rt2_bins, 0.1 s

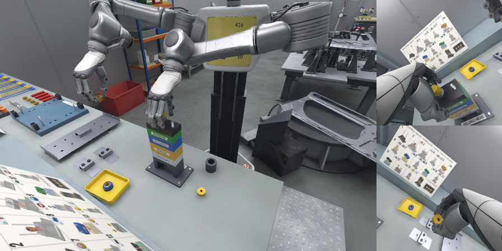R 607 -403 295, 0 0 -100, 97 -26 0, 21, tips 15 32 134, 25 67 135, 7 69 136, -11 62 132. L 616 -157 249, 5 3 -100, -99 17 -4, 67, tips 12 -10 134, 25 -92 135, 6 -93 135, -11 -93 131. Base. Camera 1070 83 570, -78 -26 -57, -30 95 -4

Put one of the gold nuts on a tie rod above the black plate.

0 128 128 128 128 128 128 241 128 128 128 128 128 128 128 128 127 128 128 128 129 130 131 128 128 128 90 128 128 128 128 128 128 128 128 128 128 128 128 128 128 128
